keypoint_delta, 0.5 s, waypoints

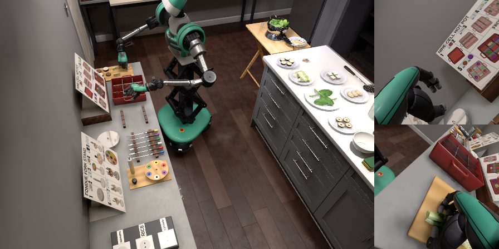R -528 1424 1970, -1 100 0, 23 0 -97, 18, tips 17 23 106, 17 69 107, 6 43 70, -10 40 63, -21 39 57. L -379 1202 1337, -60 74 -29, 78 63 -1, 31, tips 15 -24 124, 23 -70 125, 6 -70 125, -10 -40 66, -22 -38 59. Base. Camera 1435, 0 74 67, 100 0 0

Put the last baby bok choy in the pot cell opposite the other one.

R501436482512501497505501505t500501500i500498500m500500498r500501496l500501497 L500500500504503500497497500t500500500i500500500m500501500r500500500l500500500 B500500500
